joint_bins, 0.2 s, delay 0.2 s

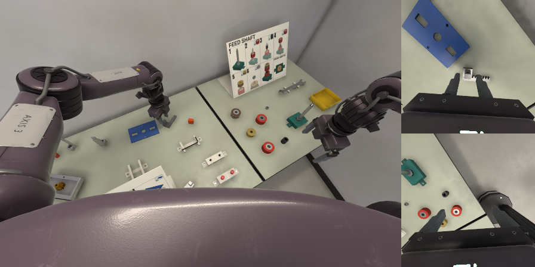R joints 120 89 -131 113 -79 -4 -156, 360 -422 193, 0 0 -100, -100 0 0, 110. L joints 81 20 -116 56 -61 8 16, 579 185 58, 0 0 -100, 91 -42 0, 38. Torso joints 852. Base. Camera 122 -3 725, 48 0 -88, -1 -100 0

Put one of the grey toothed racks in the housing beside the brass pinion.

128 128 128 128 128 128 128 255 124 125 127 122 131 128 126 89 128 128 128 128
